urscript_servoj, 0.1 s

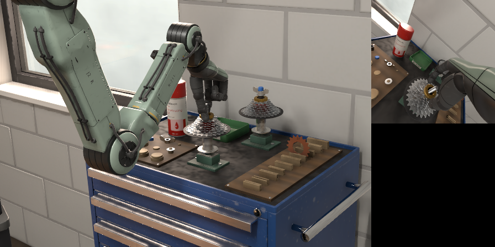R joints -26 14 118 3 -95 -3, 548 258 148, 0 0 -100, 87 50 0, 22, tips 5 27 149, 34 82 150, 9 54 80, -14 50 71. Torso joints 820. Base. Camera -190 -1109 656, 42 85 -33, 89 -46 -5
servoj([-0.4497, 0.2358, 2.0654, 0.0460, -1.6518, -0.0546])
rq_move(205)
set_thumb([0.005, 0.027, 0.149])
set_index([0.034, 0.082, 0.150])
set_middle([0.009, 0.054, 0.080])
set_ring([-0.014, 0.050, 0.071])
set_torso([0.820])
set_base([0.000, 0.000, 0.0000])

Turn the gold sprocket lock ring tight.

rq_move(238)
set_thumb([-0.003, 0.038, 0.149])
set_index([0.042, 0.072, 0.150])
set_middle([0.009, 0.054, 0.081])
set_ring([-0.014, 0.050, 0.073])
